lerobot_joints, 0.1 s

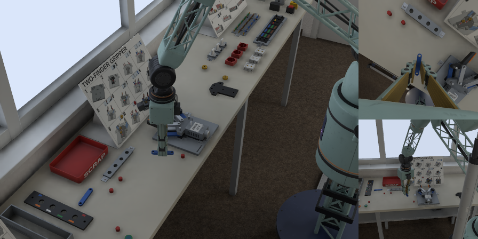R joints -36 47 108 2 24 8, 633 449 884, 0 2 -100, 44 -90 -2, 15. Torso joints 192. Base. Camera -1 1554 2105, 35 -68 -65, -89 -46 0
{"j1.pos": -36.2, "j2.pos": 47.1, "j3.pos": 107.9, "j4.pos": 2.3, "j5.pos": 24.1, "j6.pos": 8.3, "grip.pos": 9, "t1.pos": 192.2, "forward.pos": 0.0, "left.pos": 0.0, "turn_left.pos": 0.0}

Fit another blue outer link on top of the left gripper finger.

{"j1.pos": -31.5, "j2.pos": 45.9, "j3.pos": 110.4, "j4.pos": 0.1, "j5.pos": 23.4, "j6.pos": 3.9, "grip.pos": 0, "t1.pos": 192.2, "forward.pos": 0.0, "left.pos": -0.2, "turn_left.pos": 0.0}
